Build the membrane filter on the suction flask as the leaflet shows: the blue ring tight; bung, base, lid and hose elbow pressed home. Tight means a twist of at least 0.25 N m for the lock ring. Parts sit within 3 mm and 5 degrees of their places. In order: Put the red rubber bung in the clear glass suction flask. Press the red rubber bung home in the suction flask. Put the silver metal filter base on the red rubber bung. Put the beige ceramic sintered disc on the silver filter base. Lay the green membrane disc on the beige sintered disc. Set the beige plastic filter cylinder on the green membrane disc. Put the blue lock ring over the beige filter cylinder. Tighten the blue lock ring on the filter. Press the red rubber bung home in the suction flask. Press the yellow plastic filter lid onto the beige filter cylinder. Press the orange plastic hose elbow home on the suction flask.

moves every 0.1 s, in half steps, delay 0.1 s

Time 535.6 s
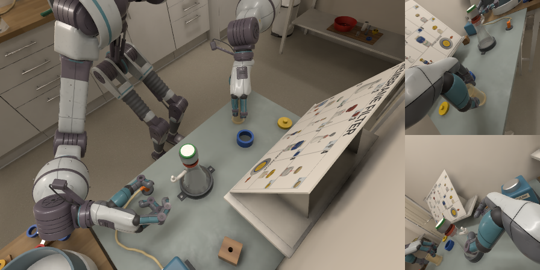C553 R462638311569526568570499429028t524524633i525591635m508554592e351676380 L520654397500600500500500600036t522471653i530416654m505414654e563598530

L500490500
L499478497
L499462497500502500500
L500452500
L501440503500502500500e504462502
L501436503500502500500
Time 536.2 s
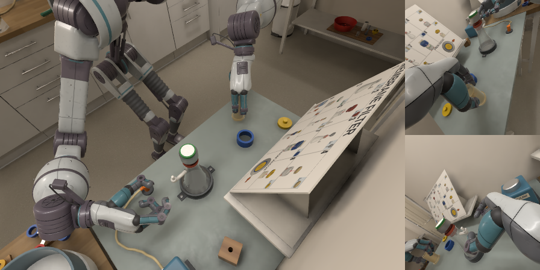C553 R462638311569526568570499429028t524524633i525591635m508554592e351676380 L520647397500600500501500600036t522471653i530416654m505414654e564593530

L500432500
L497432496
L492430489500502500500e500456484
L487430482
L484436475
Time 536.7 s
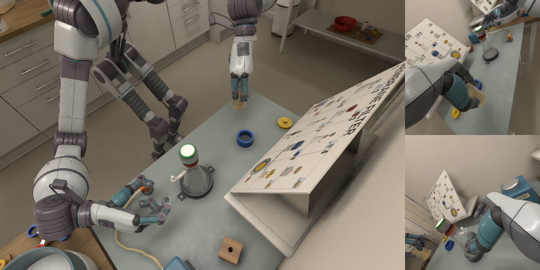C553 R462638311569526568570499429028t524524633i525591635m508554592e351676380 L519631396500600500502500600036t522471653i530416654m505414654e564585528

L480444469502502501500
L479448464
L474452459500502500500e493468451
L474458456498502499500
L473458453
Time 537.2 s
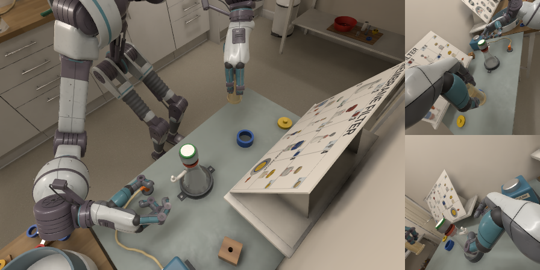C553 R462638311569526568570499429028t524524633i525591635m508554592e351676380 L514617388500600500504500600036t522471653i530416654m505414654e563577518

L470458450500502500500
L474458447500502500500e484470441
L474462447500502500500
L473464449
L471468448498502499500
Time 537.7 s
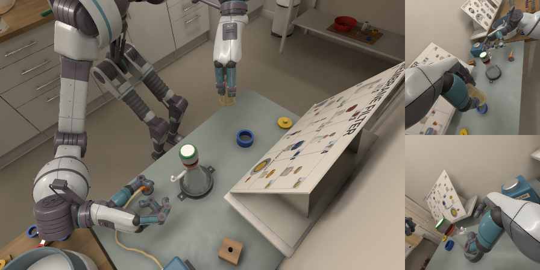C553 R462638311569526568570499429028t524524633i525591635m508554592e351676380 L507606374500600501506499600036t522471653i530416654m505414654e558569501

L472472446e478478445
L469476444498502499500
L465476443
L462484443500502500500t499491498i500505499
Re500502500 L464486440t499492499i500504500m501504499e469486440
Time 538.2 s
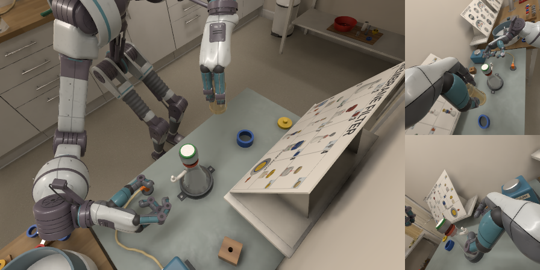C553 R462639311569526568570499429028t524524633i525591635m508554592e351675380 L499600361500600500507500600036t522471653i530416654m505414654e552565486

L464490440498502499500
L462494441498502499500
L461498442
L461502442499502502500t500494499i500503499m500504499e466494445
L465502443t500495499i500502499m500503499
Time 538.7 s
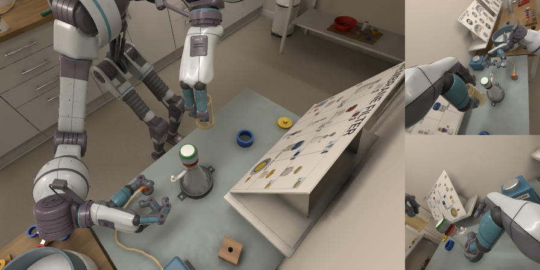C553 R462638311569526568570499429028t524524633i525591635m508554592e351675380 L491598347500600500508500600036t521471653i530417655m506413655e545563474

L467502443498502499500t500496499i500501499e463480455
L470504450498502499500e464464462
L475508457498502499500t500493499i499503500m500504499e466456470
L482510470t500490498i499505499m500505499e475464480
L488512480t501488498i500506499e483478486
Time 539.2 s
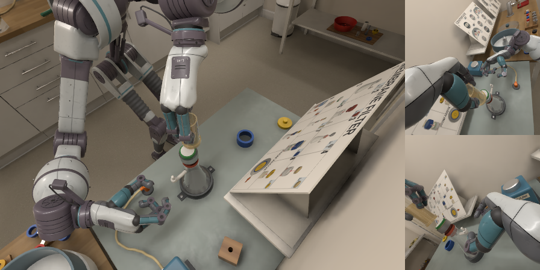C553 R462638311569526568570499429028t524524633i525591635m508554592e351676380 L483599334500600501510499599037t521472653i530416654m506414654e536557462

L495506488t500491499i500504499
Lt500493499i500503499m501504499
Lt500495499i500502500
Lt500495499i500501500m500503499
R500500500 Lt500496499
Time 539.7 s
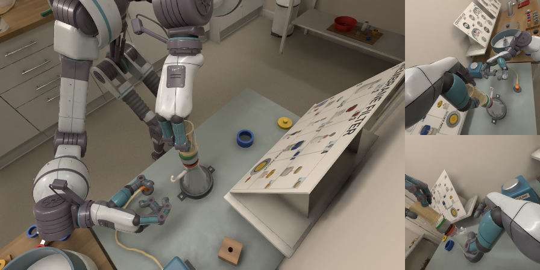C553 R462638311569526568570499429028t524524633i525591635m508554592e351676380 L481601331500600500510500599036t521472653i530416655m506414655e533554461

L499502502
L496506503499500497500
L494508503
L491506504499500497500t501494499
L491506504499500497500
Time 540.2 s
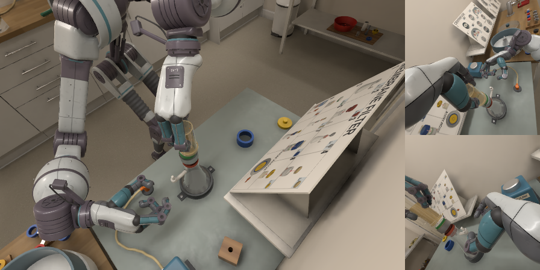C553 R462638311569526568570499429028t524524633i525591635m508554592e351676380 L480602331501600499510500599037t521472653i530416655m506414655e533554461

L492506502497500496500i499502499
L495506502
Lt500494499
Lt500493499i500503500m501504499
Lt500492499
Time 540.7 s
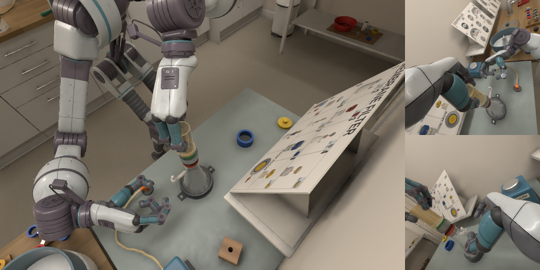C553 R462638311569526568570499429028t524524633i525591635m508554592e351676380 L479603332503600498510501599036t522471653i529416654m506414655e533554461

hold
Lt500493499
Lt500495499i500503499
L502500501i500502499m500503499
L502502501t499496499
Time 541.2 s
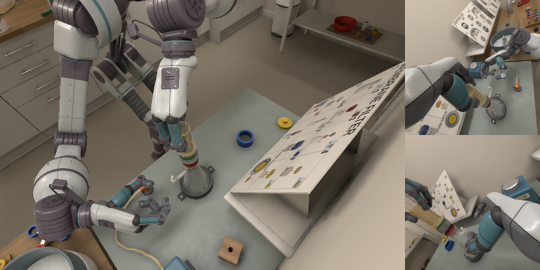C553 R462638311569526568570499429028t524524633i525591635m508554592e351676380 L479603332503600498510501599036t522472653i530416655m506414655e534554461

L503502499
Lt500494499
Lt500493499i500503500m500504499
Lt500492499
hold
